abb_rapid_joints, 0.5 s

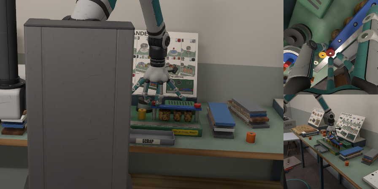R joints 35 40 107 0 32 168, 479 -293 82, 1 0 -100, -92 39 -1, 35, tips 0 -26 146, 111 -36 131, 15 21 147, -15 21 147, -113 -37 129. Torso joints 830. Base. Camera -1178 -19 646, 94 -12 -31, -11 -99 5
MoveAbsJ [35.0,40.5,107.1,0.1,32.0,167.7], vmax, fine, tool0;
g_MoveTo 35.2;
Set_thumb [0.0,-25.7,146.3];
Set_index [111.3,-36.2,130.6];
Set_middle [14.7,20.6,146.5];
Set_ring [-15.2,20.9,146.6];
Set_little [-112.5,-36.5,129.2];
Set_torso [830.0];
Set_base [0.0,0.0,0.0];

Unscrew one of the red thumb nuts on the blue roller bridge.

MoveAbsJ [35.1,40.6,107.0,0.1,32.0,160.0], vmax, fine, tool0;
g_MoveTo 20.7;
Set_thumb [0.0,-19.6,146.3];
Set_index [113.1,-36.9,129.5];
Set_middle [10.4,14.6,146.7];
Set_ring [-10.9,14.9,146.7];
Set_little [-111.7,-36.9,129.3];
